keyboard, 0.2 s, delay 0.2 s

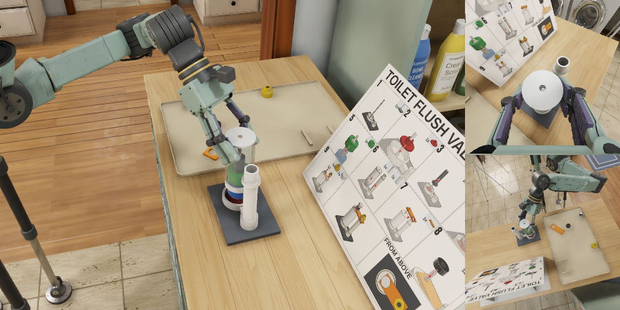R 17 547 643, 52 73 -44, -64 -1 -76, 57. Base. Camera 1565, 0 66 75, 100 -1 0

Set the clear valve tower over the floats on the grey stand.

> f5 x6
